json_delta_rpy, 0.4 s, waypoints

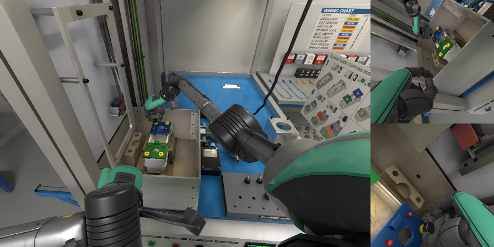R 676 -317 984, 19 -12 -97, 54 84 1, 7, tips 15 31 124, 17 62 125, 7 44 66, -10 41 58, -21 40 53. L 319 -63 1073, 26 25 -93, -83 55 -9, 0, tips 33 -78 95, 29 -110 121, 5 -40 64, -10 -37 59, -22 -38 54. Base. Head -36 36. Camera 83 -52 1438, 65 -47 -60, -58 -81 1

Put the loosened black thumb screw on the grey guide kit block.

{"right": {"position": {"x": 0.7, "y": 0.8, "z": 1.8}, "rotation": {"roll": 0.0, "pitch": 0.1, "yaw": -0.2}, "grip": 0.00, "thumb": {"thumb_x": 1.2, "thumb_y": 16.0, "thumb_z": -5.0}, "index": {"index_x": 1.7, "index_y": -14.7, "index_z": -5.0}, "middle": {"middle_x": 0.0, "middle_y": 0.0, "middle_z": -2.4}, "ring": {"ring_x": 0.0, "ring_y": 0.7, "ring_z": -1.2}, "little": {"little_x": 0.3, "little_y": 0.5, "little_z": -1.1}}, "left": {"position": {"x": 0.0, "y": 0.2, "z": 0.0}, "rotation": {"roll": 0.0, "pitch": 0.0, "yaw": -0.1}, "thumb": {"thumb_x": 0.2, "thumb_y": -0.3, "thumb_z": 0.4}, "index": {"index_x": 0.6, "index_y": 0.5, "index_z": 0.0}, "middle": {"middle_x": 0.0, "middle_y": 0.0, "middle_z": -0.1}, "ring": {"ring_x": 0.2, "ring_y": -0.2, "ring_z": 0.7}, "little": {"little_x": 0.1, "little_y": 0.0, "little_z": -0.1}}, "base": {"forward": 0.0, "left": 0.1, "turn_left": 0.0}}
